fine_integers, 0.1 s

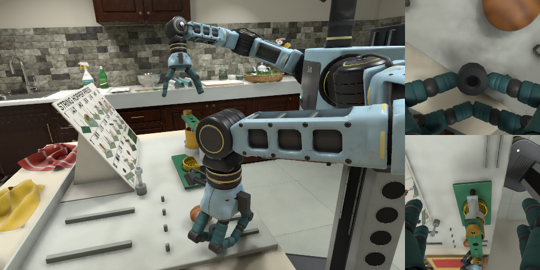R 527 -70 241, -10 24 -97, -92 -38 0, 112, tips 18 -66 131, 19 66 131, -19 66 131, -19 -66 131. L 332 405 33, 0 0 -100, -51 -86 0, 24, tips 19 20 108, 19 -21 108, -19 -5 108, -19 6 108. Base. Camera 295 754 377, 19 -92 -34, -98 -18 -4
52748,-6982,24075,-24771,16533,3251,11170,1815,-6626,13107,1857,6591,13098,-1857,6601,13093,-1857,-6600,13081,33226,40452,3298,-30306,8241,-28,2432,1851,2002,10815,1857,-2051,10836,-1857,-548,10781,-1857,589,10770,0,0,0

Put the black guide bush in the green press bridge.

52737,-6976,24082,-24766,16527,3236,11170,1808,-6622,13111,1857,6583,13104,-1857,6561,13099,-1857,-6561,13087,33211,40452,3616,-30311,8245,0,976,1851,1549,10610,1857,-1296,10455,-1857,3,10413,-1857,38,10405,-3,-1,0
